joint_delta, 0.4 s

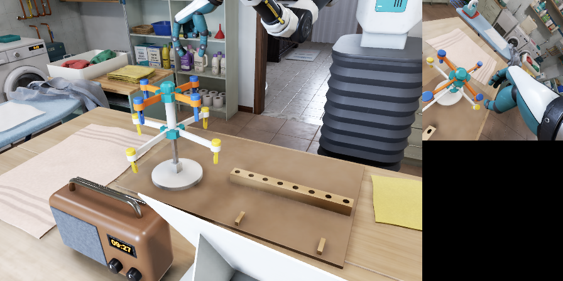R joints 65 12 56 -33 -107 60, 590 -440 355, -1 -1 -100, 11 -99 1, 37, tips 15 20 125, 24 73 126, 6 73 125, -10 40 66, -22 39 59. Torso joints 463. Base. Camera 1300 1 553, -76 -42 -49, -47 88 -4

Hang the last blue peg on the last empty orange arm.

R527500486494491488501t500499500i500500500m500500500r500500500l500500500 B500500500
